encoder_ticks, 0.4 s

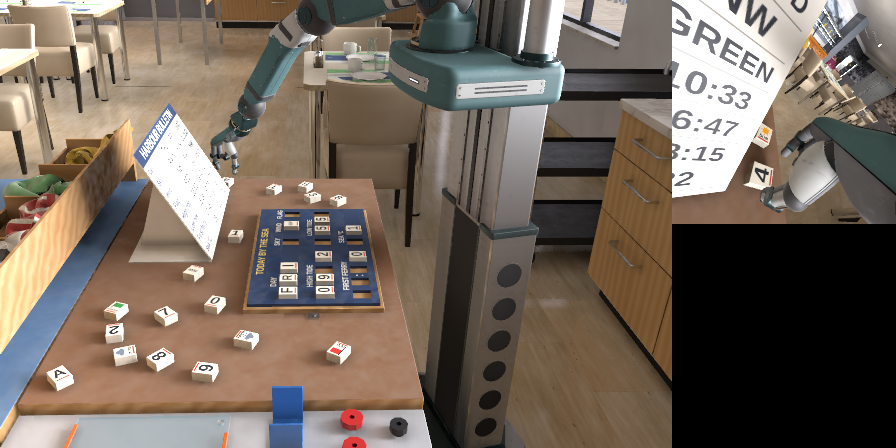R joints 56 96 48 -1 -6, 456 -560 854, -5 -4 -100, 63 -78 0, 34, tips 15 13 124, 15 80 126, 7 44 74. Torso joints 916. Base. Camera 635 1239 1540, -25 -86 -44, -96 27 2
2682,3141,2590,2041,1981,34,15,13,124,15,80,126,7,44,74,916,0,0,2048

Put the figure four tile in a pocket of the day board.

2679,3140,2597,2034,1979,33,16,13,124,15,81,126,7,44,75,916,0,0,2048
